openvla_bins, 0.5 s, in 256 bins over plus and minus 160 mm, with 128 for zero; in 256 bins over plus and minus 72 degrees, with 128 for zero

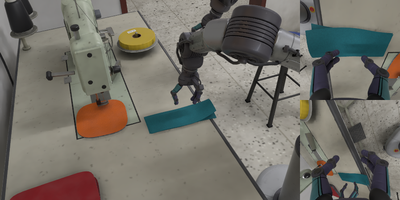R 160 -183 952, -33 69 64, 94 32 14, 39, tips 0 -25 96, 8 25 97, -8 25 97. L 99 1 838, -5 79 60, -96 13 -24, 39, tips 0 26 96, 8 -24 97, -8 -24 97. Camera 594, -10 -76 -64

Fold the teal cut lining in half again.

128 128 128 128 128 128 122 128 128 128 128 128 128 128 128 128 176 122 122 117 105 157 117 128 128 129 128 126 127 128 125 128
